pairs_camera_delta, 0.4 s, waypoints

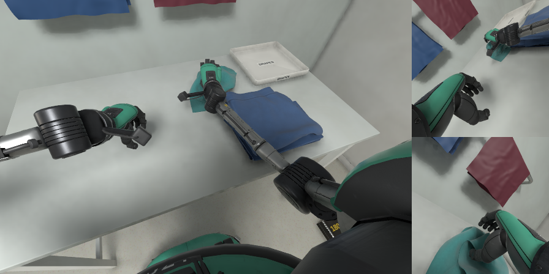R -6 -242 735, -8 -14 99, -4 -99 -14, 60, tips 15 10 125, 21 85 125, 4 85 125, -13 85 122, -28 87 109. L -182 -6 480, -2 47 88, -10 88 -47, 45, tips 14 -17 124, 21 -77 126, 4 -77 126, -12 -78 122, -27 -80 110. Base. Head -20 49. Camera 509, 4 -58 -81

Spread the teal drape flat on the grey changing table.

R: position x=-2 y=-13 z=+10 grip=-1 thumb thumb_x=+0 thumb_y=+0 thumb_z=+0 index index_x=+0 index_y=+0 index_z=+0 middle middle_x=+0 middle_y=+0 middle_z=+0 ring ring_x=+0 ring_y=+1 ring_z=+0 little little_x=+0 little_y=+1 little_z=+1 | L: position x=+1 y=+0 z=-1 grip=+1 thumb thumb_x=+0 thumb_y=+0 thumb_z=+0 index index_x=+0 index_y=+0 index_z=-1 middle middle_x=+0 middle_y=+0 middle_z=+0 ring ring_x=+0 ring_y=+0 ring_z=+0 little little_x=+0 little_y=+0 little_z=+0 | base forward=+0 left=+0 turn_left=+0.0
